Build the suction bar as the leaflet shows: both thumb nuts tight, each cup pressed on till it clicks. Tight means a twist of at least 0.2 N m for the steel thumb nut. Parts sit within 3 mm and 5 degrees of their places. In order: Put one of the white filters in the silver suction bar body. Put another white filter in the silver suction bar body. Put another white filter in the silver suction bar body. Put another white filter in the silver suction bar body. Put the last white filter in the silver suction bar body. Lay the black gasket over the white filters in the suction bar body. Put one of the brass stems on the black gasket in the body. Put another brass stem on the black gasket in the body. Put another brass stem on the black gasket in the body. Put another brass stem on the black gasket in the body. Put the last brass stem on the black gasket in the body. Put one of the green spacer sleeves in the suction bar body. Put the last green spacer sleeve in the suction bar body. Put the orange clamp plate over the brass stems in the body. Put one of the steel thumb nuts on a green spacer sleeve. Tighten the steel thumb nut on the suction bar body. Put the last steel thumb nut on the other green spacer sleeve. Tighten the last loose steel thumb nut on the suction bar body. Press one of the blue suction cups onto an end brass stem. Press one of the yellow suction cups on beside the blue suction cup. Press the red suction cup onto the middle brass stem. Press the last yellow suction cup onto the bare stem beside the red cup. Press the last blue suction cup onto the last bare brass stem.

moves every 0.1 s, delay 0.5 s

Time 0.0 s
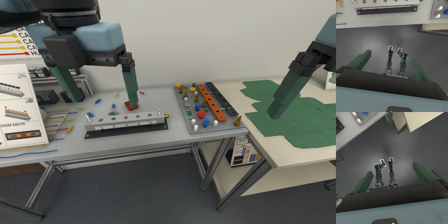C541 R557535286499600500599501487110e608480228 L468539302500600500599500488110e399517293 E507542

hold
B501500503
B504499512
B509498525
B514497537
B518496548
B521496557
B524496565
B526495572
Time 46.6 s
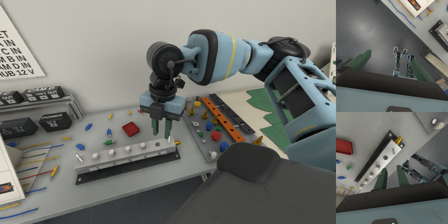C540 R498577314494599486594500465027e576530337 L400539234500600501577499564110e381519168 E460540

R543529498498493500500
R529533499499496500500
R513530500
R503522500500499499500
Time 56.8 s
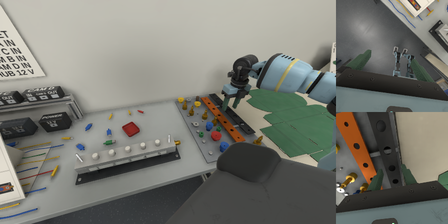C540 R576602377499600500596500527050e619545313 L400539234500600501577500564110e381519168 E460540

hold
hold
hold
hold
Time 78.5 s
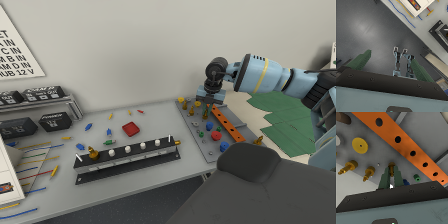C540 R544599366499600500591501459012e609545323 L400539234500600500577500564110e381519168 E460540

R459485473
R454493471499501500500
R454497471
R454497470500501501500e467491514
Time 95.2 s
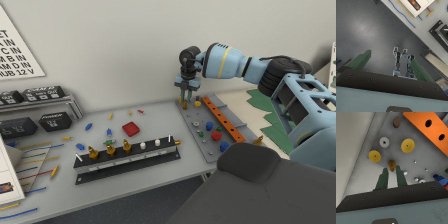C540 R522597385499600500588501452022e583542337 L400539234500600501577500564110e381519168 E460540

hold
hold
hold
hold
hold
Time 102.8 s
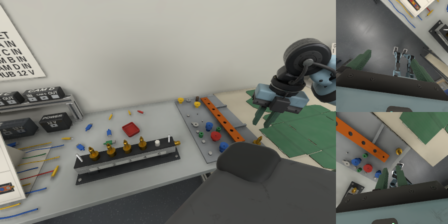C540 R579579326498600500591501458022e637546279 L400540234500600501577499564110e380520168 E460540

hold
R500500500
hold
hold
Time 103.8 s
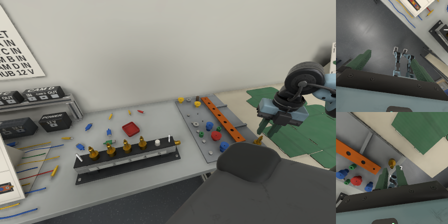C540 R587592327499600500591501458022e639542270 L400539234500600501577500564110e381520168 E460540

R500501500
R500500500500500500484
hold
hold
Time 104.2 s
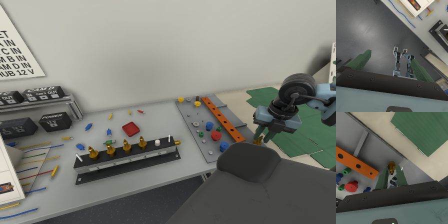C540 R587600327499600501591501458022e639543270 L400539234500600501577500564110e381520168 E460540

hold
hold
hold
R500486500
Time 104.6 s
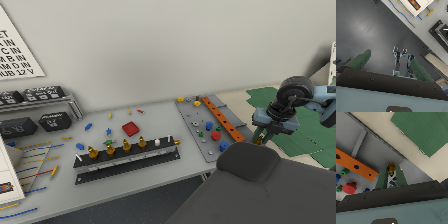C540 R587601327499600500591501458012e639542270 L400539234500600501577500564110e381520168 E460540

R500470500
R500457500e500500502
R498450500e499494506
R488452500e497484514
R475460498e493476523
R460474497
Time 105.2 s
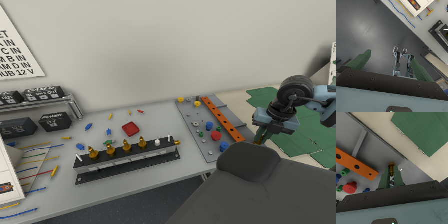C540 R587599327499600500591501458011e639542270 L400539234500600500577500564110e381520168 E460540

R449487496
R444494495
R444496495
R444497495
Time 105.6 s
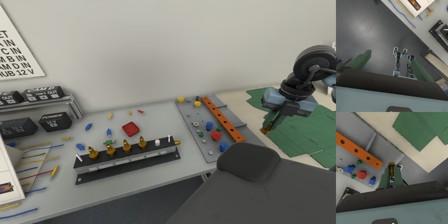C540 R583577327499600501591501458011e638536275 L400539234500600501577500564110e380520168 E460540

R445497495
R445497495
R444497495e439517555
R444496495e437511546
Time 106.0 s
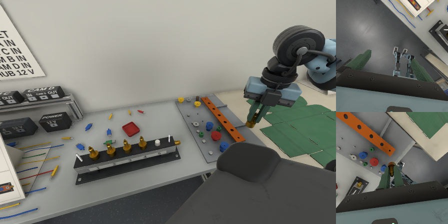C540 R562571325500600500591500458012e629536298 L400539234500600500577500564110e381520168 E460540

R444496495e439500536
R445497494e443491527
R445497494e447483520
R445498495e451477514
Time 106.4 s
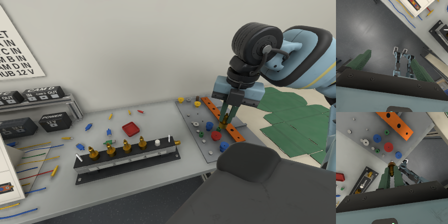C540 R538570322499600500591500458012e607545324 L400539234500600500577500564110e381520168 E460540

R446501496e452478509
R454512496e458492506
R466525497e471506504
R482529499
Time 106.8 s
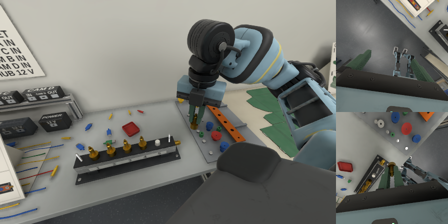C540 R518569321500600500591500458012e587544335 L400539234500600500577500564110e381519168 E460540

R495524500
R501516500
R501509500
hold
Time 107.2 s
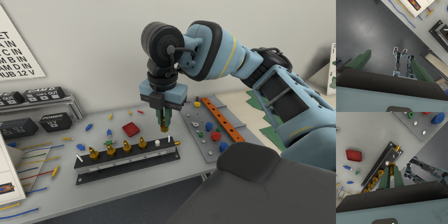C540 R495571319500600500591500458012e566537340 L400540234500600500577500564110e381520168 E460540

hold
hold
R500504500
R500508500
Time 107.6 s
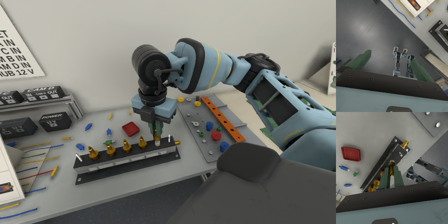C540 R490580318499600500591500458012e563541341 L400539234500600501577500564110e381519168 E460540

R501508500
R501506500
R500506500
R500507500
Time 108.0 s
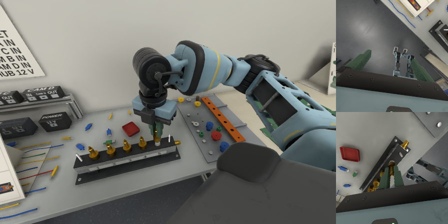C540 R491581318499600500591501458012e563541341 L400539234500600501577500564110e381520168 E460540

R500507500
R500507500
R500504499
hold
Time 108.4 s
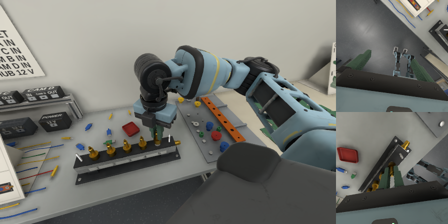C540 R491584318499600500591501458012e564543341 L400539234500600501577500564110e381520168 E460540

hold
R500502500500500500515
R500502500500500500509
hold
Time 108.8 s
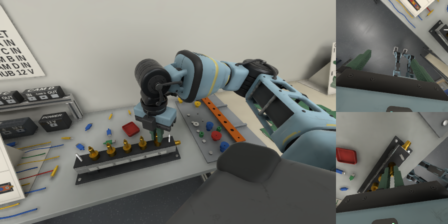C540 R491587318499600500591501458012e564544341 L400539234500600501577500564110e381520168 E460540

hold
R500491500
R500477500
R507468503500502500500
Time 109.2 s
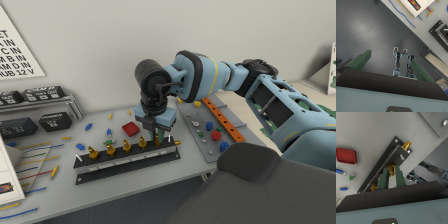C540 R491587318499600500591501458025e564544341 L400539234500600501577500564110e381520168 E460540

R521467509500506500500
R535476515500509500500
R545489519500510500500e548496490
R549498521500510500500e554499485
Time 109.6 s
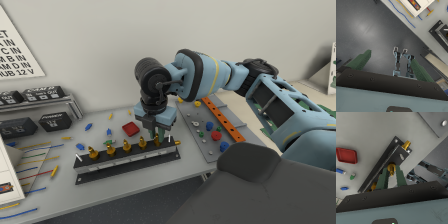C540 R491585318499600500591501458021e564544341 L400539234500600500577500564110e381520168 E460540

R550501522500510500500
R550503521500510499508
R551504521500510499500
R550503522500510500500
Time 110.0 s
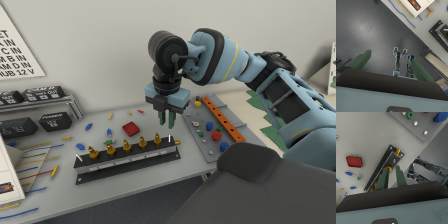C540 R501573323499600500586501449021e572539339 L400539234500600501577499564110e381520168 E460540

R550505522500510500500
R549510521500510499500
R547516520500510499500e533506469
R540525517500510500500e528505472
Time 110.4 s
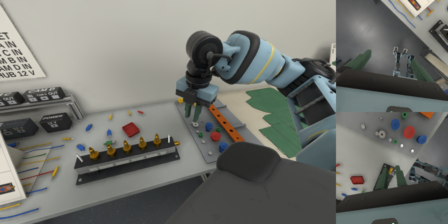C540 R523575332499600500578501437021e595541332 L400541235500600500577500564110e380520168 E460540

R530535512500508500500e520504478
R518537508e513502485
R508532503
R502521501
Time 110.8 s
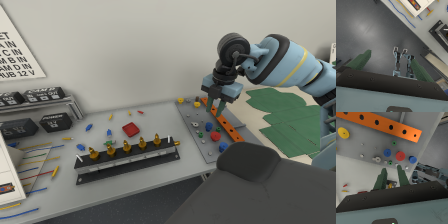C540 R544578341499600500567501426029e613543319 L400540235500600501577499564110e380520168 E460540

R499511500
R499505500500501500500
hold
hold
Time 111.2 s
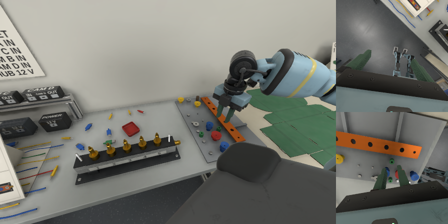C540 R555591346499600500560501420029e623543309 L400539234500600501577500564110e381520168 E460540

hold
R500511499
R500522499
R500525500
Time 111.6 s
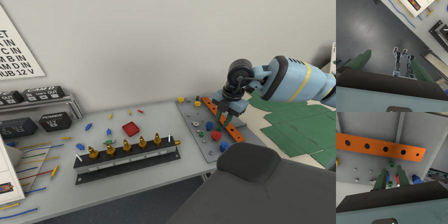C540 R555596346499600500560501420029e623544308 L400539234500600501577500564110e381520168 E460540

R500521500
R500513500
R500505500
R500501500
hold
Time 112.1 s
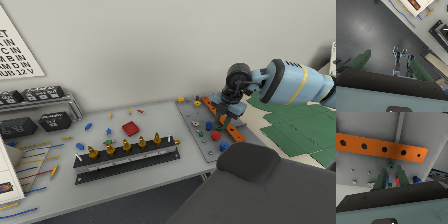C540 R555600346499600500560501420029e623544308 L400539234500600501577500564110e381520168 E460540

R500500500500500500481
hold
hold
hold
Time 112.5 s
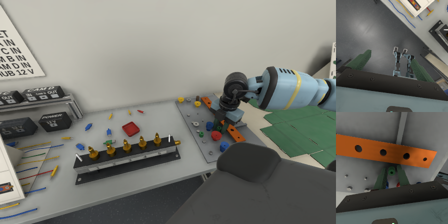C540 R555606346499600500560501420029e623544308 L400539234500600501577500564110e381520168 E460540

hold
hold
R500487500
R500472500
R500459500
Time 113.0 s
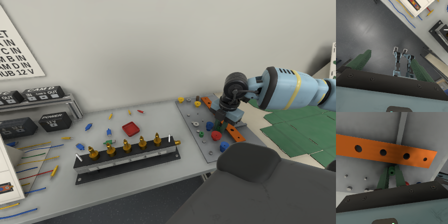C540 R555606346499600500560501420017e623544308 L400539234500600501577500564110e381520168 E460540

R498452500
R492452498500499500500
R483457494500497500500
R469471489500495499500
R456484485499495499500
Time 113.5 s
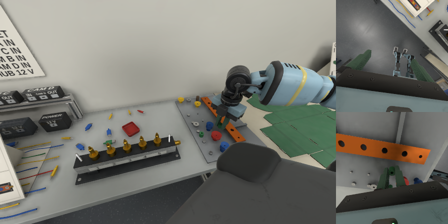C540 R555599346499600500560501420017e623543308 L400539234500600501577500564110e381520168 E460540

R450493483499495500500e463497533 Le500500501
R448496482500494500500e461494532
R449497482500494500500
R449498482500494500500
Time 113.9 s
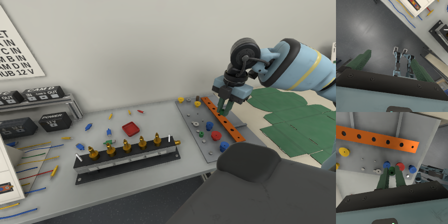C540 R550579344499600501562502422017e620543311 L400539234500600501577500564110e381520168 E460540

R449498482500494501500
R449498482500494501500
R450498482500495500500
R449497482500495500500e447494514
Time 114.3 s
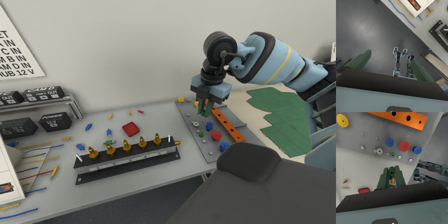C540 R529576337500600501568501427017e605542325 L400539234500600500577500564110e380520169 E460540

R450497482500494501500e448492509 Le501497499
R450497482500494501500e447495505
R450497482500494501500e446494501
R450500482500494500500e448495498
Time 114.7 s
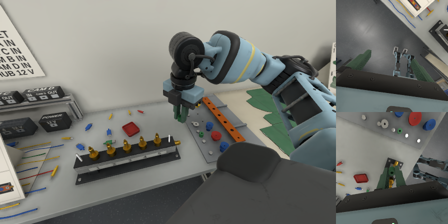C540 R507575329500600500574500433017e584541336 L400539234500600500577500564110e380520168 E460540

R449497483500494500500e448493494
R449497482500494500500e451485490
R450498482500495501500e452483486
R449497483500495501500
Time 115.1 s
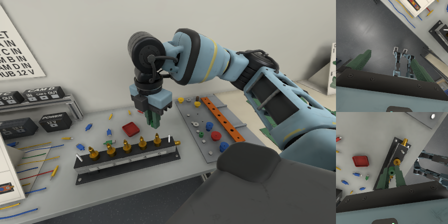C540 R483574320500600500580500441017e555538341 L400539234500600500577500564110e381519168 E460540

R450498483500494501500
R450499483500494501500
R452504483500495501500
R457509485500496500500
